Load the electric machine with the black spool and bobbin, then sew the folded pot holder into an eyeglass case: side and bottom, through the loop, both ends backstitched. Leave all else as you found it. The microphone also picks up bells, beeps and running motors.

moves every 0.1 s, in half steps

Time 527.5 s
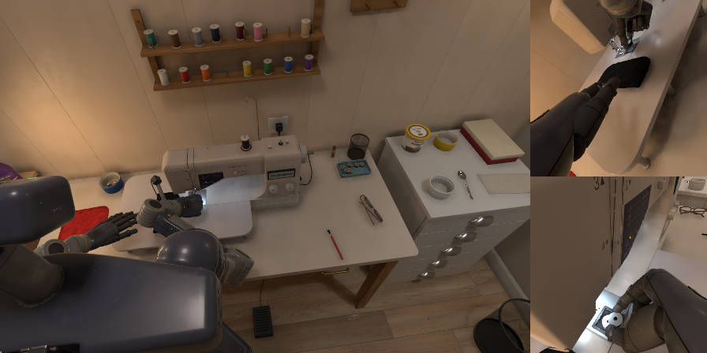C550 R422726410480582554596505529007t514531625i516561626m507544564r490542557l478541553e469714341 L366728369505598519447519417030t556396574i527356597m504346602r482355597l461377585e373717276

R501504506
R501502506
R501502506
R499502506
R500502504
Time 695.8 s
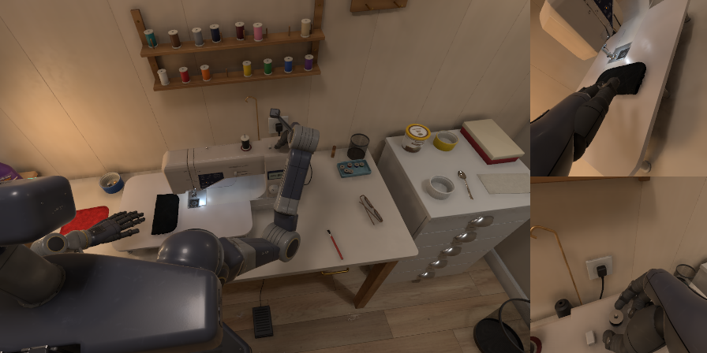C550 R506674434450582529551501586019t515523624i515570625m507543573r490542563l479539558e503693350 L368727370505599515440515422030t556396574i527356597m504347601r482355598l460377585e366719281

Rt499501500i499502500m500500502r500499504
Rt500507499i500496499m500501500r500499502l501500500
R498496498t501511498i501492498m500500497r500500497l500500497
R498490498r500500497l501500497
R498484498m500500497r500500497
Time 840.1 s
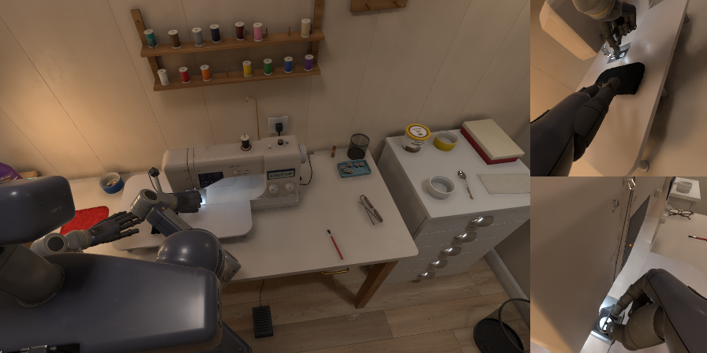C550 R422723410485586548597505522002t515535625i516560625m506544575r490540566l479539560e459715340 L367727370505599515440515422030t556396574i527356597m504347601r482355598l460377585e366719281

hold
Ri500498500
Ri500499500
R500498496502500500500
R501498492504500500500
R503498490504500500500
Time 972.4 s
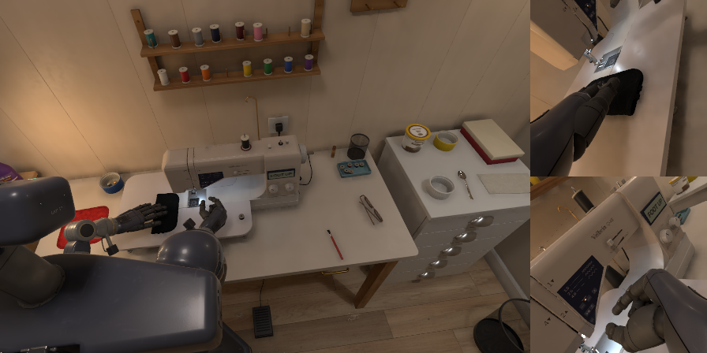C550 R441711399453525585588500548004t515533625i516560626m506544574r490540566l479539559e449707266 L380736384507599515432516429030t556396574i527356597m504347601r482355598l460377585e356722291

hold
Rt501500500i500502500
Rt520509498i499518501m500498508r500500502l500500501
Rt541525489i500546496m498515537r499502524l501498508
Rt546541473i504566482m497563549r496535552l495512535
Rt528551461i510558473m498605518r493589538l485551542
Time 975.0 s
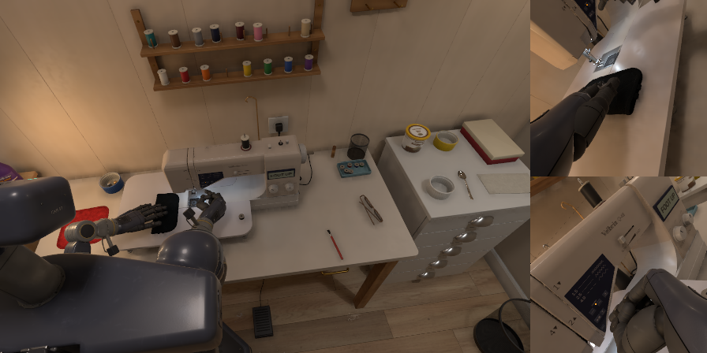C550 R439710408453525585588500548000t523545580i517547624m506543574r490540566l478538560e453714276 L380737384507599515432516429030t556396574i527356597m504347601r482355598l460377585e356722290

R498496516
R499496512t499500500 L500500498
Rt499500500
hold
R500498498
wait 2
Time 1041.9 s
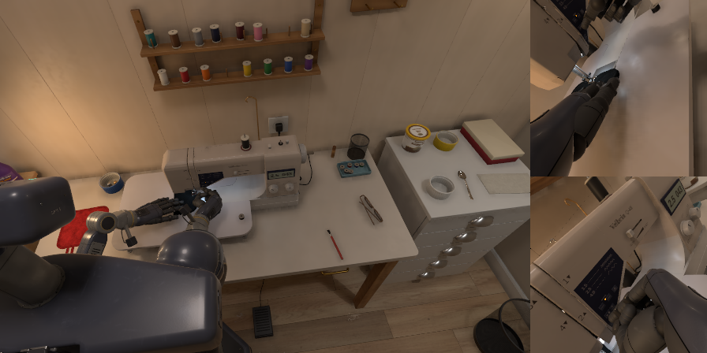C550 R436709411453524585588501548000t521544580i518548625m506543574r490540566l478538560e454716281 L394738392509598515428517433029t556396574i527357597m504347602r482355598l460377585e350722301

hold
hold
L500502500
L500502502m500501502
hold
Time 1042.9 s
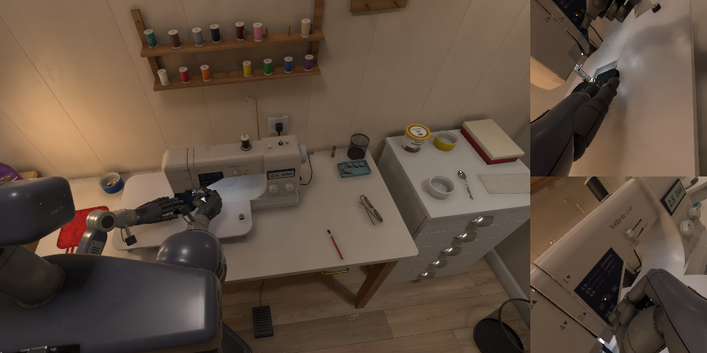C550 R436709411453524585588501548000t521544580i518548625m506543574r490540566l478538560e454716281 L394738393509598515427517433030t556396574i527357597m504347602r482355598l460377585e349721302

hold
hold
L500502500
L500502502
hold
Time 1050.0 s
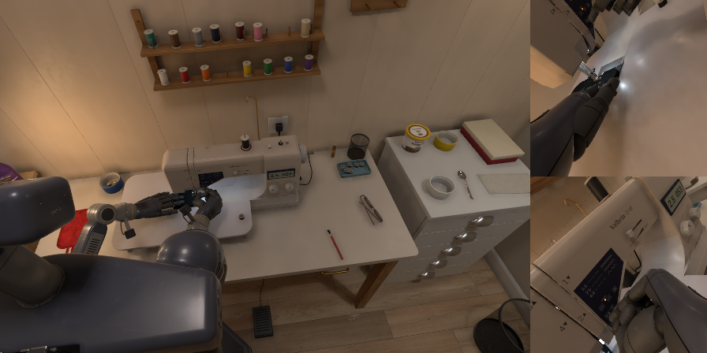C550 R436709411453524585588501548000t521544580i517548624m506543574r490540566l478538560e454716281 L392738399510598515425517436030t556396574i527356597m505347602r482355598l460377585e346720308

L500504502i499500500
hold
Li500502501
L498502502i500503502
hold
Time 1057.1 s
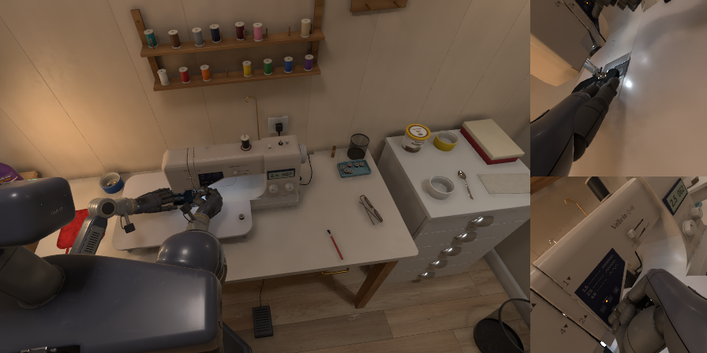C550 R436709412453524585588501548000t521544580i518546624m506543574r490540566l478538560e454717283 L391738404510598515424517437029t556396574i526357597m504347602r482355598l460377585e344719313

R499500490i500503501
R499498490i499504502 L500502500
R501498494i500501501
L500502500
hold
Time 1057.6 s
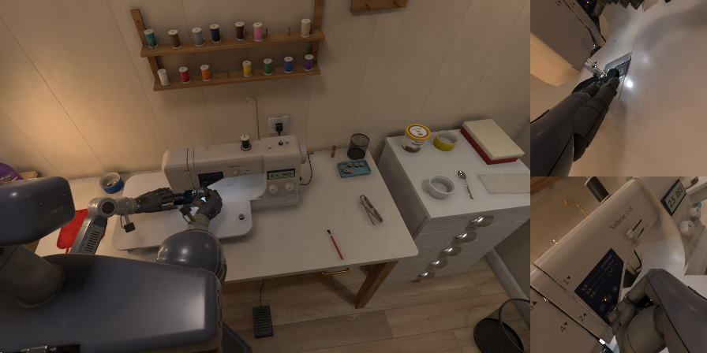C550 R436709411453524585588501548000t521544580i517548625m506543574r490540566l478538560e454716281 L391738405510598515424517437029t556396574i527357597m504347602r482355598l460377585e344719314

hold
L498502500
hold
L500502500
L500502500
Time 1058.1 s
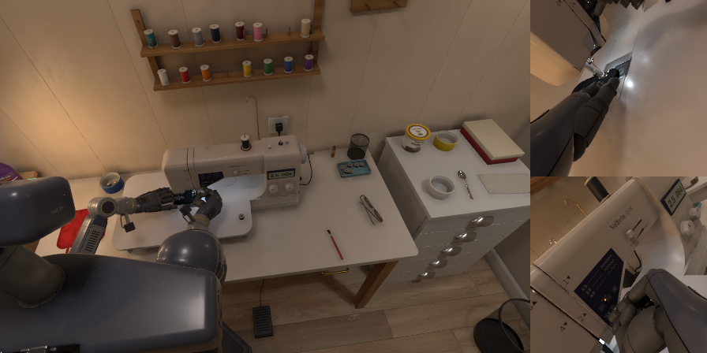C550 R436709411453524585588501548000t521544580i518548625m506543574r490540566l478538560e454716281 L391738405510598515424517437029t556396574i527357597m504347602r482355598l460377585e344719314

L500502502
hold
Lm500502503
hold
L500502500500498502500i500501501
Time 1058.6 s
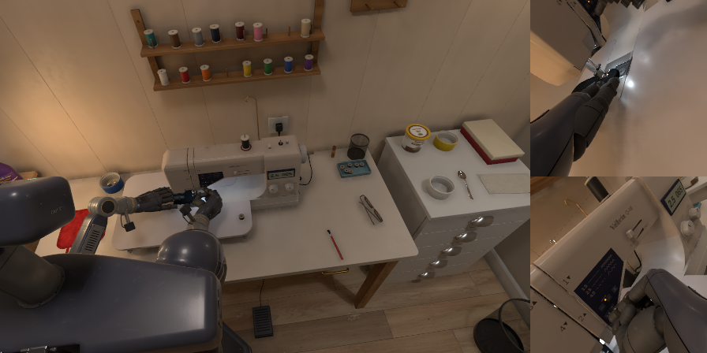C550 R436709411453524585588501548000t521544580i518548625m506543574r490540566l478538560e454716281 L391738405510598515424517437029t556396574i527357597m504347602r482355598l460377585e344719314

Lm501502502
L500504500
hold
L500502500
hold
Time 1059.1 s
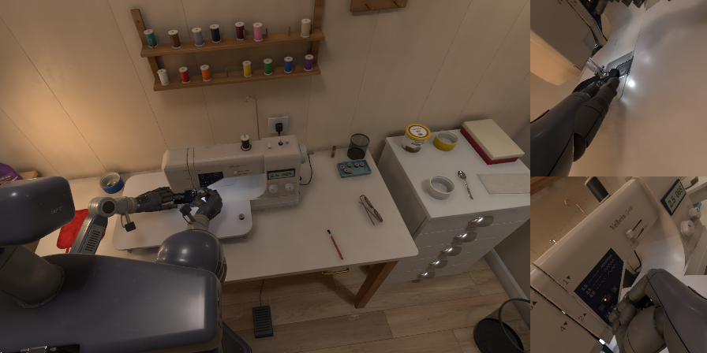C550 R436709411453524585588501548000t521544580i518548625m506543574r490540566l478538560e454716281 L391738406510598515424517437029t556396574i527357597m505347602r482355598l460377585e344719314

L500502502
hold
Lm500501502
L500502500
L500502500498498502500m499502502
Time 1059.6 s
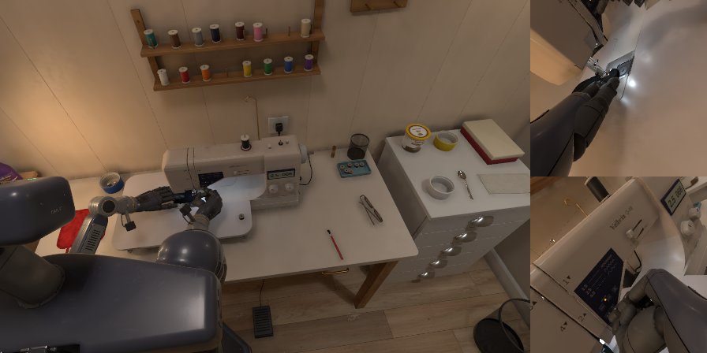C550 R436709411453524585588501548000t521544580i518548625m506543574r490540566l478538560e454716281 L391738406510598515424517437030t556396574i527357597m505346602r482355598l460377585e344719315

L500502500i499501502m499500500
L500502500
Lm500502501
L500502502i500501501m500501500
Lm500503502
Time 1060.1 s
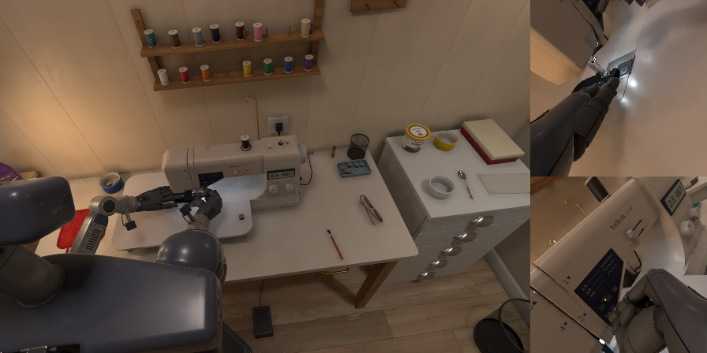C550 R436709411453524585588501548000t521544580i518548625m506543574r490540566l478538560e454716281 L391738406510598515425517436030t556396574i526356597m504346601r482355598l460377585e344719315

hold
L500502500i500502502
hold
L498502500
hold
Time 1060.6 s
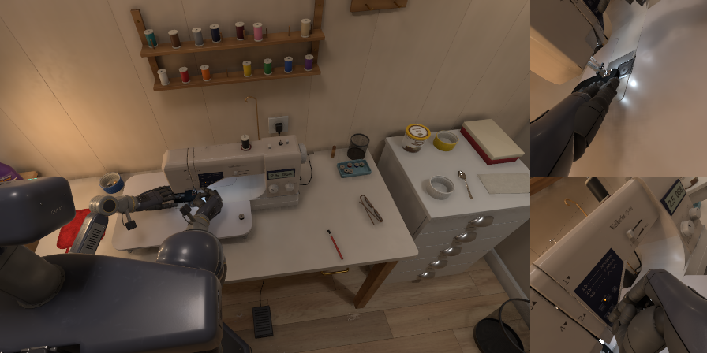C550 R436709411453524585588501548000t521544580i518548625m506543574r490540566l478538560e454716281 L391738407510598515425517437029t556396574i527356597m504347601r482355598l460377585e344719316

L498502500
L500502500
L500502498498496502500
L502502496498494502500i499502502m500501503
L503502494500494502500
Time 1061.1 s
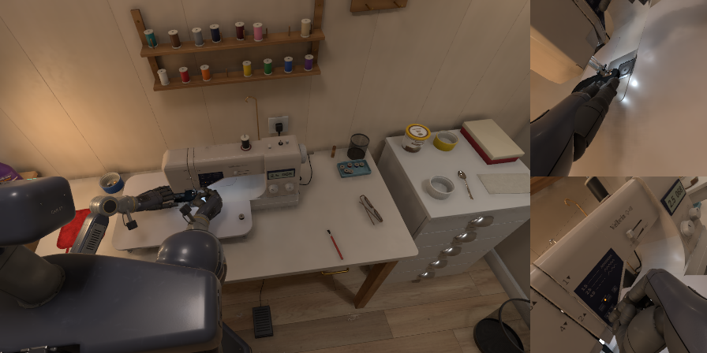C550 R436709411453524585588501548000t521544580i518548625m506543574r490540566l478538560e454716281 L391738407509598515426517435030t556396574i527357597m504346602r482355598l460377585e344719315

L503502492500494502500
L503502494498494502500
Lm500502502
hold
Lm500501501
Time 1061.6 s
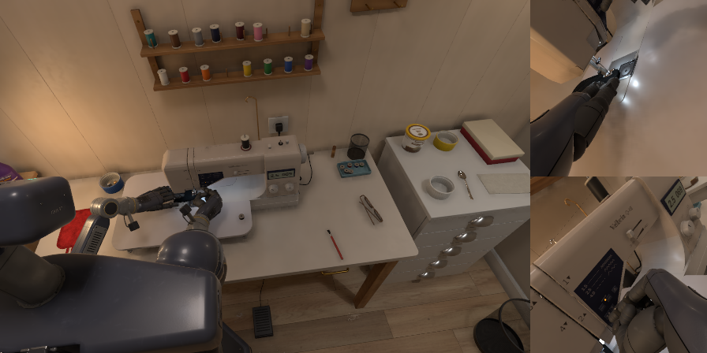C550 R436709411453524585588501548000t521544580i518548625m506543574r490540566l478538560e454716281 L391738406509598516428517432029t556396574i526357597m504347603r482355598l460377585e345719314

Li500501501m500502501
Lm500502501
Lm500502500
L500504496498498504500i501501501m500502500
L503504492498494504500m500500497
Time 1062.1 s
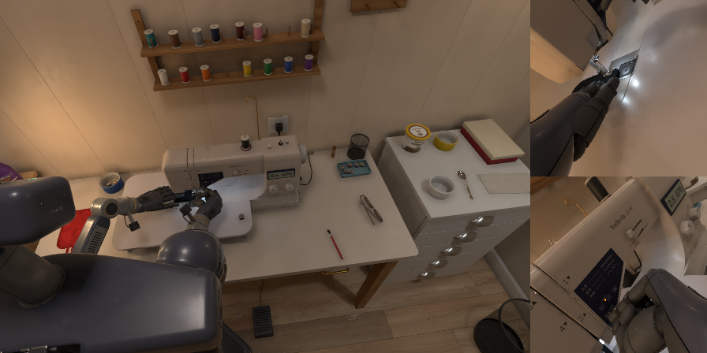C550 R436709411453524585588501548000t521544580i518548625m506543574r490540566l478538560e454716281 L391738406509598516429517432029t556396574i527357597m504347602r482355598l460377585e345719314

L503504490498492502500i500501501
L505504491498492502500m500502501
L505502491500492502500m500503503
L505500491500492502500m500502503
L507500491498494502500i501502503m500502503
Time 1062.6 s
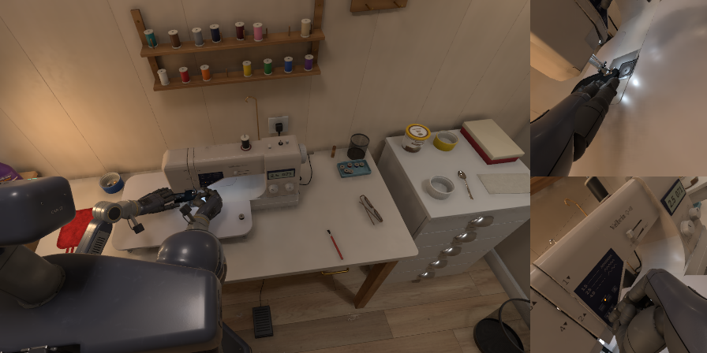C550 R436709411453524585588501548000t521544580i518548625m506543574r490540566l478538560e454716281 L393738404507598516435517426029t556396574i526356596m504347601r482355598l460377585e346720311

L507500491498494502500m500503504
L505502491500492502500m500503504
L507502493500492502500m500503504
L507502491498492502500m500502504
L507502491498492500500m500501503
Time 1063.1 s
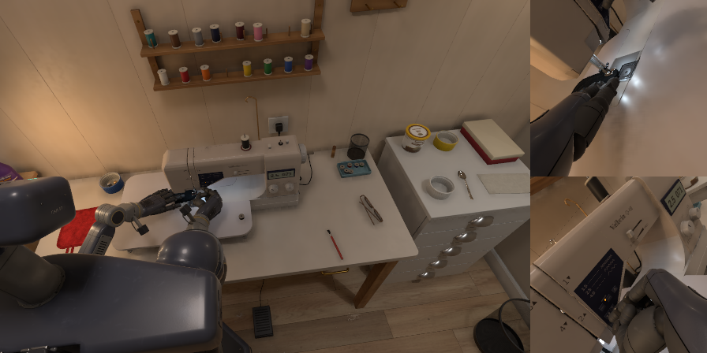C550 R436709411453524585588501548000t521544580i518548625m506543574r490540566l478538560e454716281 L394738403506598517440517422029t556396574i527356597m504347602r482355598l460377585e348721309

L507502493498492500500m500501502
L507502493498494502500
L507502491498494502500m501500500
L507504491498492502500m501501501
L507502491500492502500
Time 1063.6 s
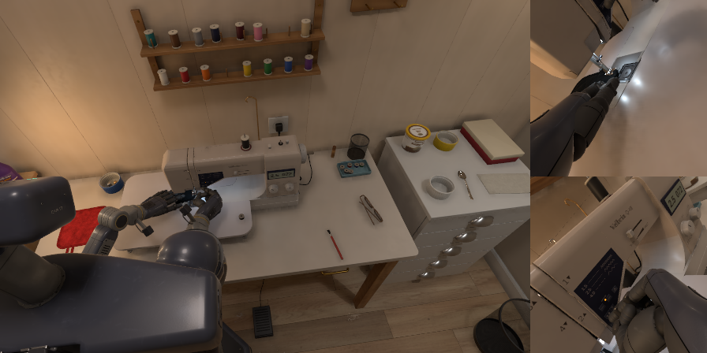C550 R436709411453524585588501548000t521544580i518548625m506543574r490540566l478538560e454716281 L396738401505598517447517417030t556396574i527356597m504346602r482355598l460377585e349721307

L507502493500492502500
L507502493498494502500
L507502491498494502500
L507502491498492502500
L507502493498492500500m500502502
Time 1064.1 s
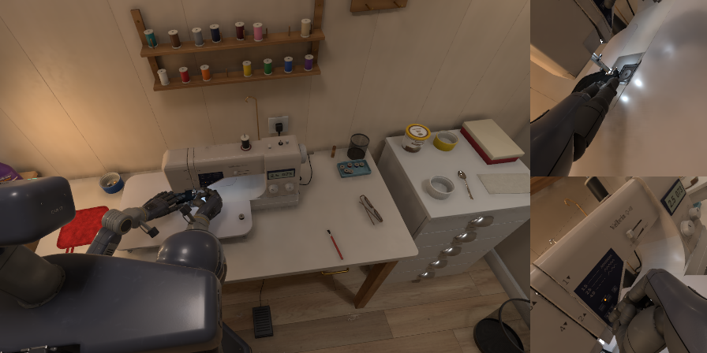C550 R436709411453524585588501548000t521544580i518548625m506543574r490540566l478538560e454716281 L397738400503598517452517414030t556396574i527356597m505346602r482355598l460377585e350721305

R500500504 L507502493498492500500i501502502
R499500510 L507502493498492502500
R499498510 L507502493498494502500
Ri499500500 L509502493500494502500
R496498500 L509502493500492502500i500503502m500503502
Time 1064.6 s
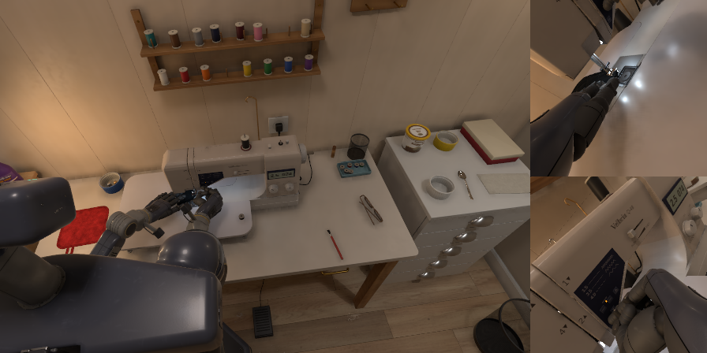C550 R436709412453524585588501548000t521544580i518545624m506543574r490540566l478538560e454717283 L399738398502598518459517410030t556396574i527357597m504347602r482355598l460377585e350721305

R497500492i499503501 L507502493498492500500
R497500488i499503501 L505502494i500502502
R500498484i499503501 L502502496498498502500i500502503m499502502
Ri500501500 L500502496m499503503
R501498494 Li500502503m499503504
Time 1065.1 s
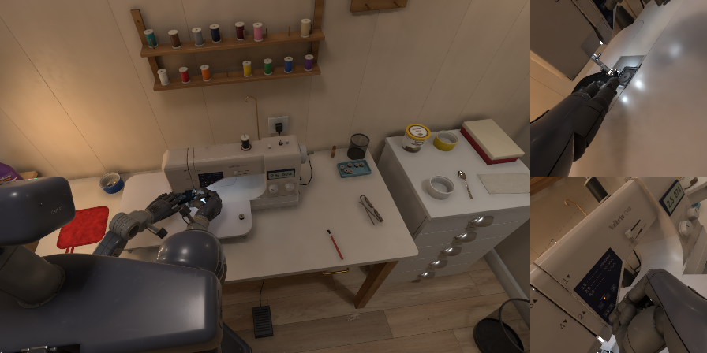C550 R436709410453524585588501548000t521544580i517548624m506543574r490540566l478538560e453715280 L400738398501598518463517409029t556396574i527357597m504348602r482355598l460377585e350721305

Lm500502503
Ri500499500 Lm500502503
R500500498i500498500 Lm500501502
Ri500499500 L500498498
L500490498
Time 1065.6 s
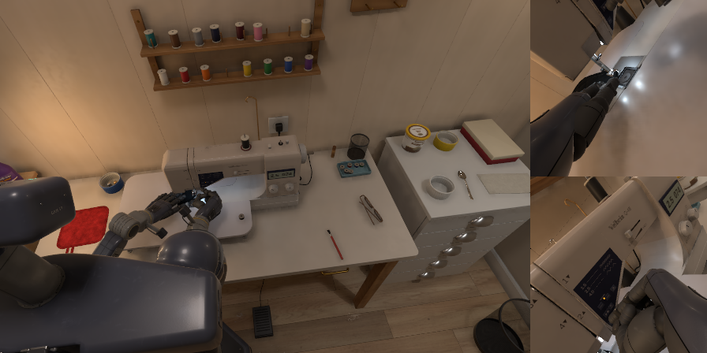C550 R436709410453524585588501548000t521544580i517547624m506543574r490540566l478538560e453715279 L400738398501598517463517409029t556396574i527357598m504347603r482355598l460377585e350721305

Ri500501500 L500482498
L500480498i501501501
L498482500i500499498m500499498
L498486500500502500500i500498498
Ri500502501 L498490500500508500500
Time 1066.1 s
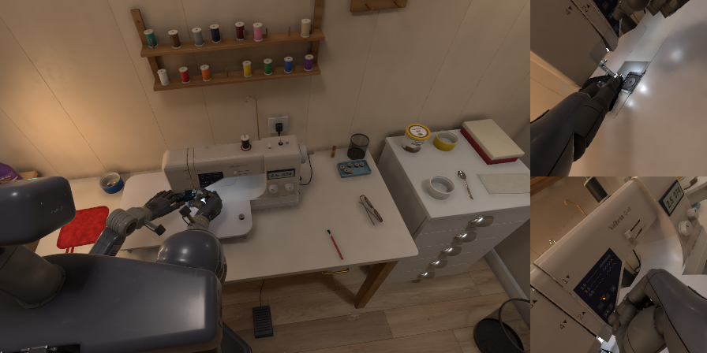C550 R436709410453524585588501548000t521544580i518546624m506543574r490540566l478538560e453715279 L400734398501599517461516409029t556396574i527357597m504348602r482355598l460377585e350721307

L496496502500512500500i500499499m500499499
L489496505500516500500
L485496506500518500500m501499499
L481498510500518500500m501499500
L477498511500520500500
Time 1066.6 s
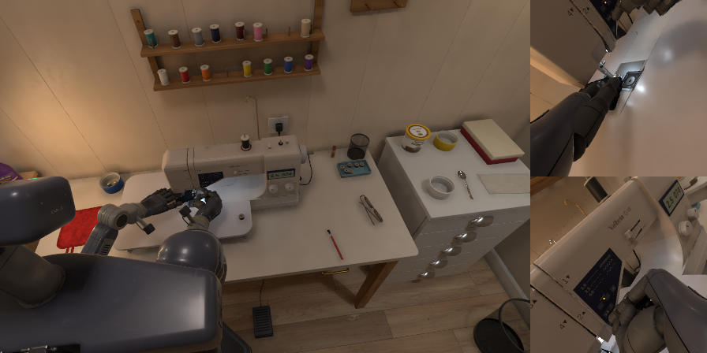C550 R436709410453524585588501548000t521544580i518548624m506543574r490540566l478538560e453715279 L396733400504599516447515417030t556396574i527357597m505346601r482355598l460377585e349721309

L472498515500522500500
L470498517500522500500m500499499
L470498519500522500500m500499498
L470500521500522500500e477490530
L474500521500522500500
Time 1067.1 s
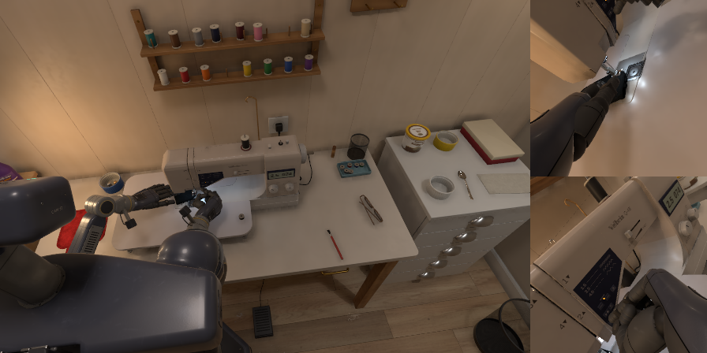C550 R436709410453524585588501548000t521544580i518548624m506543574r490540566l478538560e453715279 L389733405506599515432515429029t556396574i527356597m505347603r482355598l460377585e344719314

L477500522500522500500m500499498
L482500520500524500500
L484500520498524500500
L486500521500524500500
L486500519500524500500
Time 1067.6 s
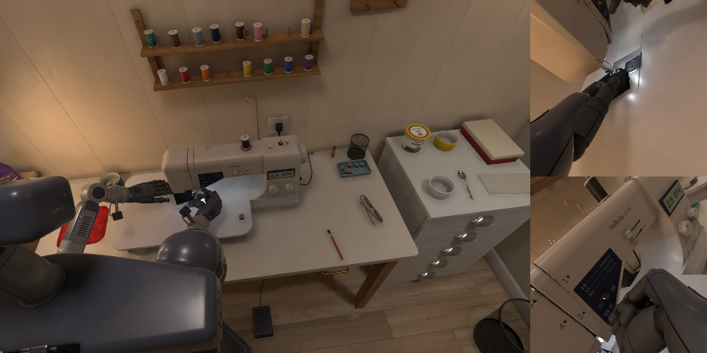C550 R436709410453524585588501548000t521544580i518548624m506543574r490540566l478538560e453715279 L383734411510599512416515448028t556396574i527356597m505349605r482355598l460377585e339715324

L488500519500522500500
L490500521500522500500
L492500521500520500500
L490502519500518500500
L492502519500518500500
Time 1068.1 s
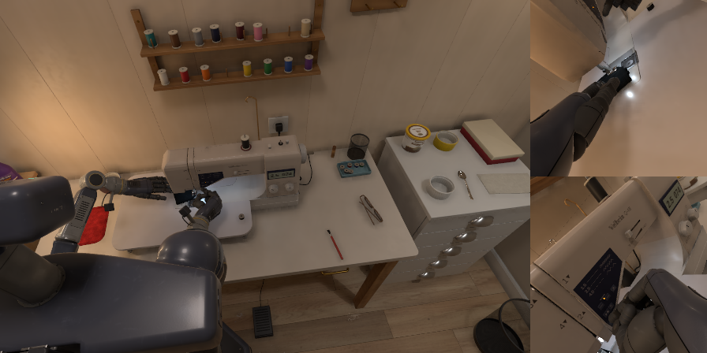C550 R436709410453524585588501548000t521544580i518548624m506543574r490540566l478538560e453715279 L380734417512599510407515466028t556396574i527356597m505349605r482355598l460377585e335709333

L494502519500516500500
L496502518500516500500
L496502514500514500500
L496500514500514500500
L496498514500514500500
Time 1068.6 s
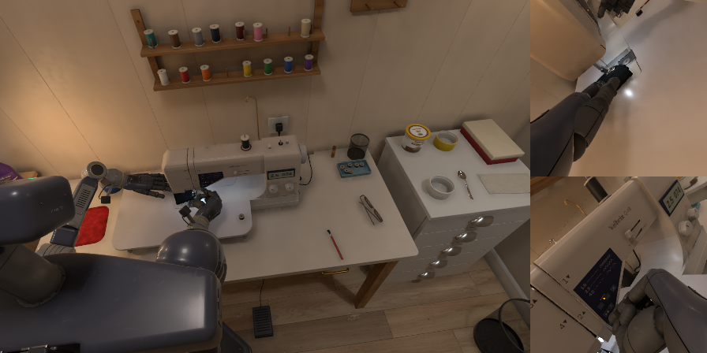C550 R436709410453524585588501548000t521544580i518548624m506543574r490540566l478538560e453715279 L379735422513599508403515478028t556396574i527356597m505349605r482355598l460377585e334703342

L499498510500510500500
hold
hold
R502494498
R502490498
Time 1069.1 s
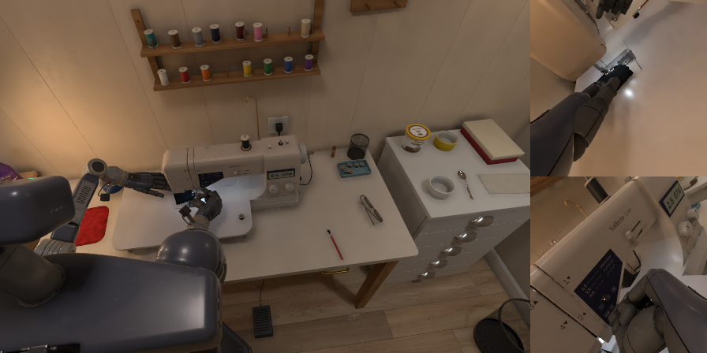C550 R436709410453524585588501548000t521544580i518548624m506543574r490540566l478538560e453715279 L379735423514599507403515483028t556396574i527356597m505349605r482355598l460377585e334701344

R502488498
R502486498
R504486498
R502490498500500498500
R502494504
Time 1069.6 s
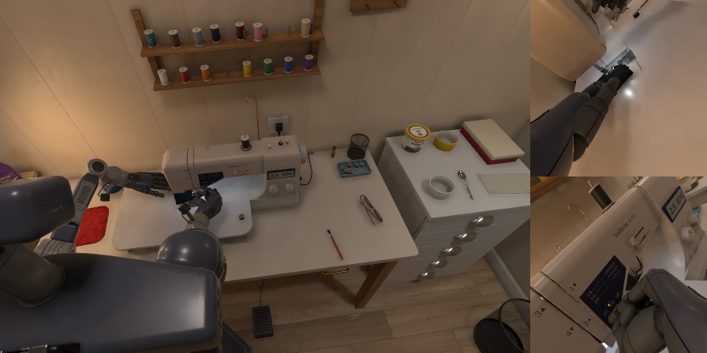C550 R436706410453524585588500548000t521544580i518548624m506543574r490540566l478538560e454716280 L379735423514599507403515483028t556396574i527356597m505349605r482355598l460377585e334701344

R501498508
R499500510
R499498510
R499498506
Ri499502501
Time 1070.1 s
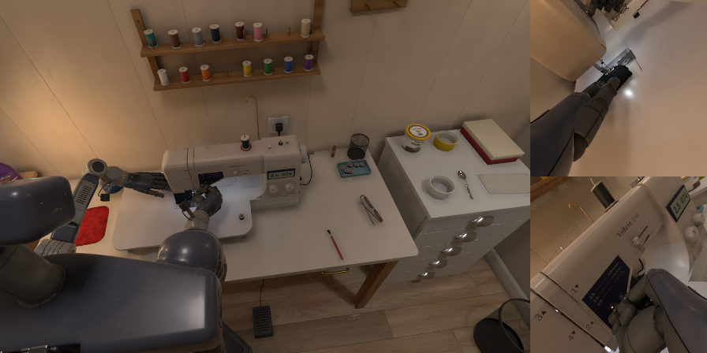C550 R436706412453524585588500548000t521544580i518546624m506543574r490540566l478538560e455717283 L379735423514599507403515483028t556396574i527356597m505349605r482355598l460377585e334701344

R500500496
R501500490i499503501
R502500486
R502498486
R501498490i500499500 L500498498
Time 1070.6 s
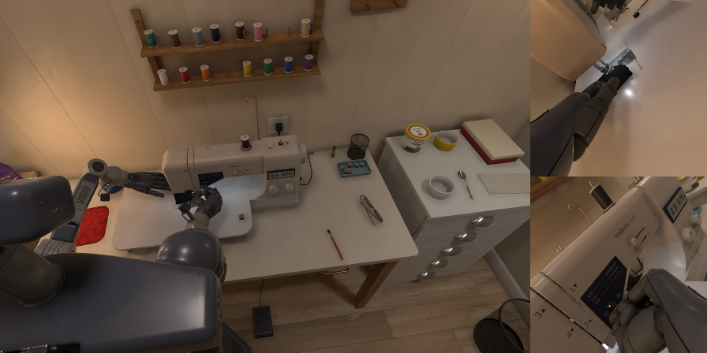C550 R437706410453524585588500548000t521544580i517549625m506543574r490540566l478538560e454716281 L379735423514599507403515483028t556396574i527356597m505349605r482355598l460377585e334701344

Ri500499500
hold
R500500498
hold
R508498499
R514496500
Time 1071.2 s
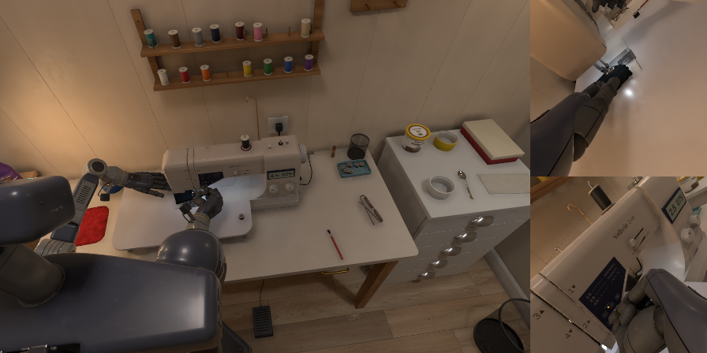C550 R438706410453524585588500548000t521544580i517547624m506543574r490540566l478538560e454716280 L379735423514599507403515483028t556396574i527356597m505349605r482355598l460377585e334701344

R520496500
R522498500
R522498500
R522498498
R520498498
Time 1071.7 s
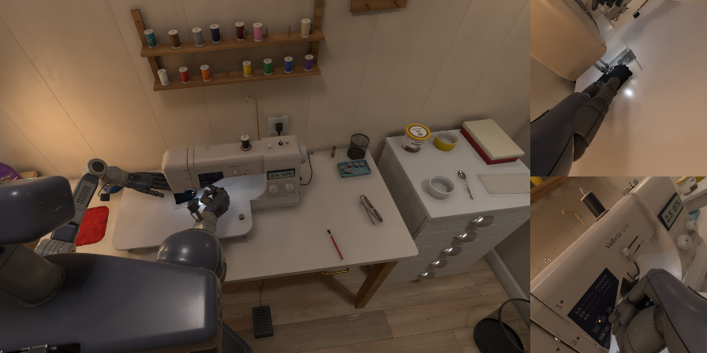C550 R443705410453524585588500548000t521544580i517547624m506543574r490540566l478538560e454715280 L379735423514599507403515483028t556396574i527356597m505349605r482355598l460377585e334701344

R514498502
R508498505
R501500510
R499500512
R499498510
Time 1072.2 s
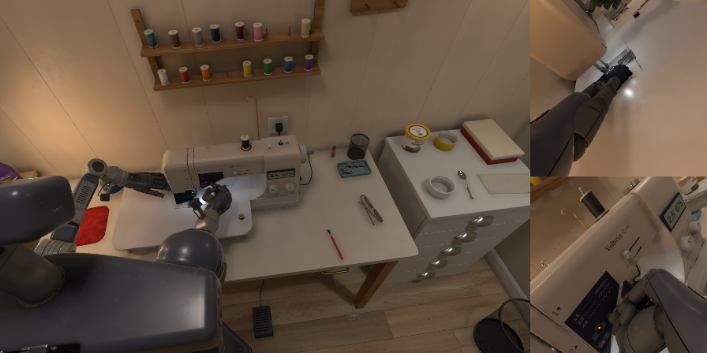C550 R444705413453524585588500548000t521544580i517546624m506543574r490540566l478538560e455716282 L379735423514599507403515483028t556396574i527356597m505349605r482355598l460377585e334701344

R500498504
hold
R500500496
R501500490i499503501
R502500486
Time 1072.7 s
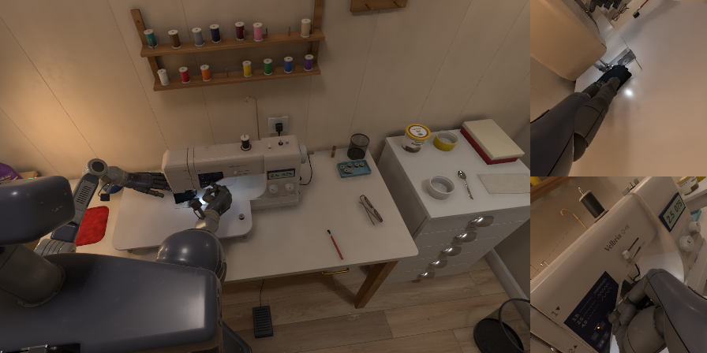C550 R445705412453524585588500548000t521544580i517547624m506543574r490540566l478538560e454716282 L379735423514599507403515483028t556396574i527356597m505349605r482355598l460377585e334701344

R502500486
R501498490
hold
R500500498i500499500
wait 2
R498500498 L500500498
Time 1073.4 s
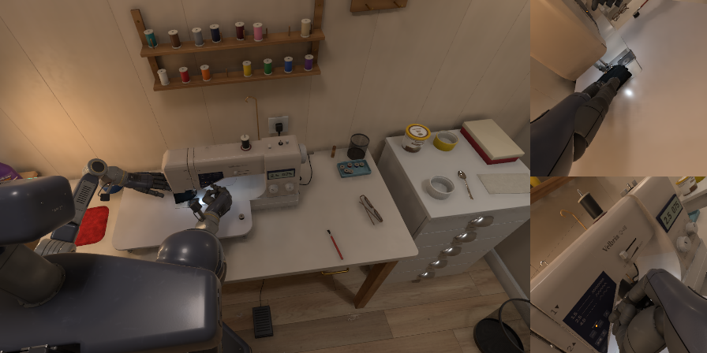C550 R445705411453524585588500548000t521544580i517547624m506543574r490540566l478538560e454715280 L379735423514599507403515483028t556396574i527356597m505349605r482355598l460377585e334701344

R494502497 L500502498
R492504497 L500504500
R490504497 L500504500
R490504499 L500504498
R488506499 L500504496
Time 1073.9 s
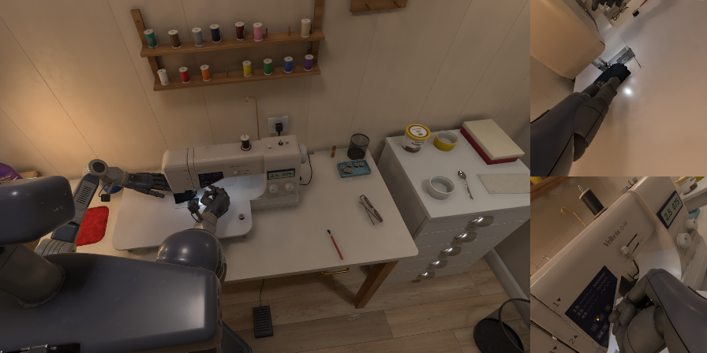C550 R443707411453524585588500548000t521544580i517547624m506543574r490540566l478538560e453715279 L379736423514599507403515483028t556396574i527356597m505349605r482355598l460377585e335701344

R488508497 L500506498
R490508497500500502500 L498506498
R490506497 L500504498
R492504497 L500504498m500497496
R492504497 L500504498m500497495
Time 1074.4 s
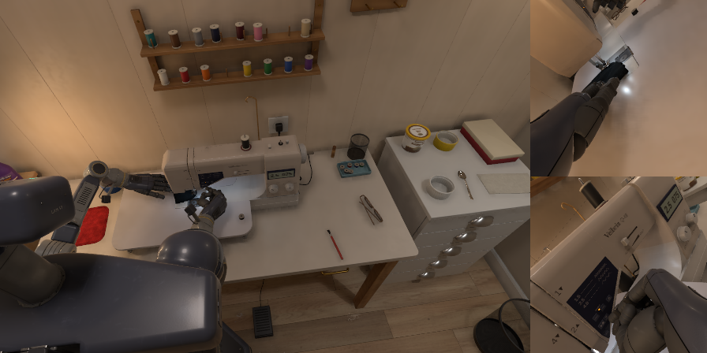C550 R440708410453524585588501548000t521544580i517547624m506543574r490540566l478538560e453715279 L379737423514599507403515483029t556396574i527356597m505348604r482355598l460377585e335701344

R492504497 L500506498m500497495
Lm500497495
Lm500498495
L502500498m500498494
Lm500497494
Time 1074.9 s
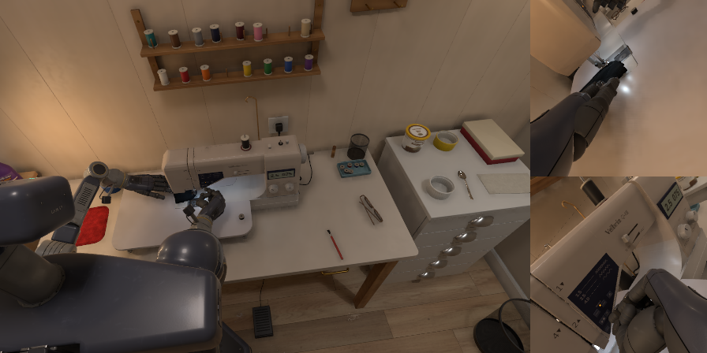C550 R439709410453524585588501548000t521544580i517547624m506543574r490540566l478538560e452715279 L379738423514599507403515483031t556396574i527356597m504344600r482355598l460377585e335702344

Lm500499497
R500500498 Lm500502503
L500498496500498502500m500502504
L499498492500494500500m500503504
L499500488500492500500m500502503
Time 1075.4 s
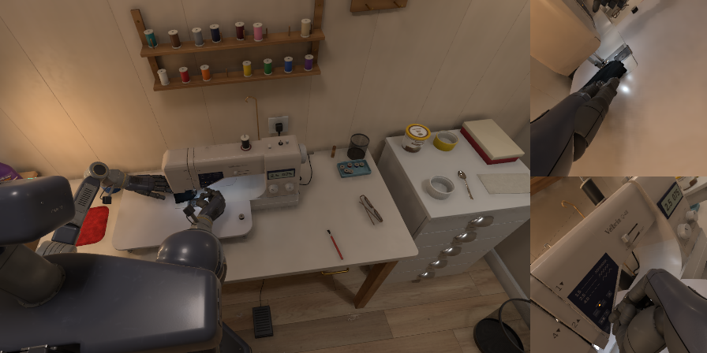C550 R439709410453524585588501548000t521544580i517547624m506543574r490540566l478538560e452715279 L379738423514599507403515481030t556396574i527356596m504345600r482355598l460377585e335702343

L500500486502492500500
L500502484502492500500m500502503
L500502484500490502500
L502502484498490502500
L502502482500490502500m500503504
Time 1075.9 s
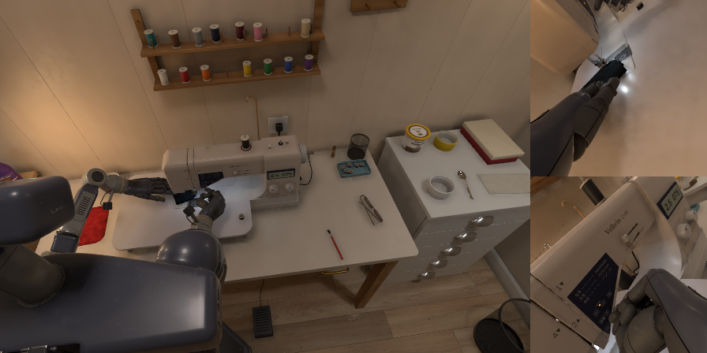C550 R439709410453524585588501548000t521544580i517547624m506543574r490540566l478538560e452715279 L379738419513599509405515472031t556396574i527356596m504345600r482355598l460377585e335707337

L504502480500488502500
L504502480500488502500i500501501
L504502478500488502500m501504505
L505502476498486502500
L505502476498486502500m501504504
